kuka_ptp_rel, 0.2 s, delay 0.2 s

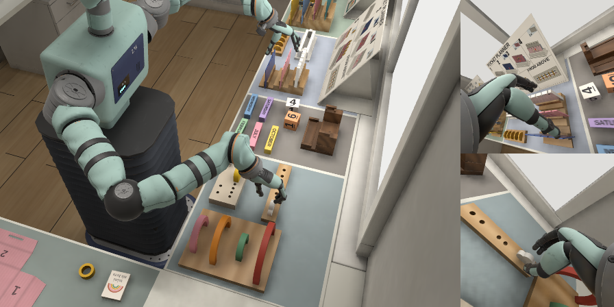R joints 70 54 -61 99 71 -84 88, 587 -169 71, -1 1 -100, 100 1 -1, 31, tips 13 18 104, 18 61 105, 3 61 105. L joints 76 86 -56 123 99 -109 122, 489 320 197, 0 0 -100, -85 -52 0, 81, tips 13 10 103, 18 -89 104, 3 -90 105. Torso joints 230. Base. Camera 710 -839 1016, -22 62 -75, 95 32 -1

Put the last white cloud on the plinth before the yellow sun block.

R: PTP_REL {A1 -0.01, A2 -0.10, A3 -0.02, A4 -0.18, A5 -0.07, A6 0.10, A7 -0.10}
